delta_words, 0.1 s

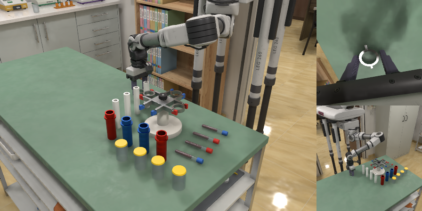R -85 594 1169, 0 100 0, -68 0 -74, 50. Base. Camera 608, 0 50 87, 100 0 0

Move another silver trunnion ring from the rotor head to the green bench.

R up 5 open 7 B500500500
